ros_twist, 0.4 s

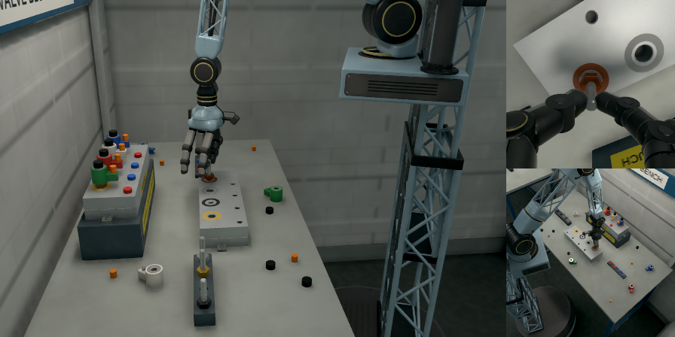R 559 137 130, -1 0 -100, 21 98 0, 6, tips 0 -15 175, 30 94 176, 0 14 177, -30 94 176. Base. Camera 123 1445 684, 20 -90 -39, -97 -22 1

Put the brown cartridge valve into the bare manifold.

twist: {linear: {x: 0.001, y: 0.000, z: 0.000}, angular: {x: 0.00, y: 0.00, z: -2.15}}
gripper: {position: 0.000}
thumb: {thumb_x: 0.000, thumb_y: 0.000, thumb_z: 0.000}
index: {index_x: 0.000, index_y: 0.000, index_z: 0.000}
middle: {middle_x: 0.000, middle_y: 0.000, middle_z: 0.000}
ring: {ring_x: 0.000, ring_y: 0.000, ring_z: 0.000}
cmd_vel: {linear: {x: 0.000, y: 0.000}, angular: {z: 0.002}}
